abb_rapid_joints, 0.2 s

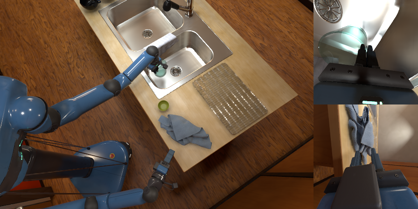R joints -25 32 78 55 -62 -144, 620 219 1009, 25 92 -31, 8 30 95, 30. L joints 60 52 41 0 -93 90, 398 758 854, 0 0 -100, -50 -86 1, 8. Torso joints 626. Camera 651 130 2061, -15 30 -94, 97 22 -8
T_ROB_R: MoveAbsJ [-25.3,32.3,78.0,55.1,-61.9,-144.2], vmax, fine, tool0;
T_ROB_R: g_MoveTo 30.4;
T_ROB_L: MoveAbsJ [59.6,52.5,40.5,-0.1,-93.3,90.1], vmax, fine, tool0;
T_ROB_L: g_MoveTo 7.5;
Set_torso [626.3];

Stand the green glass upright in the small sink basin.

T_ROB_R: MoveAbsJ [-25.2,32.7,79.2,54.6,-62.9,-142.8], vmax, fine, tool0;
T_ROB_L: MoveAbsJ [59.6,52.0,43.8,-0.1,-95.7,90.1], vmax, fine, tool0;
T_ROB_L: g_MoveTo 0.0;
Set_torso [602.5];
